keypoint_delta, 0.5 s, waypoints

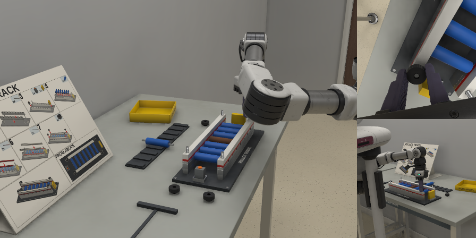R 230 448 1301, 0 100 0, -95 0 -30, 27. Base. Camera 1354, 0 34 94, 100 1 0

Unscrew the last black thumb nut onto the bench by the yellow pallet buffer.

R500500500482500510518500490 B500500500
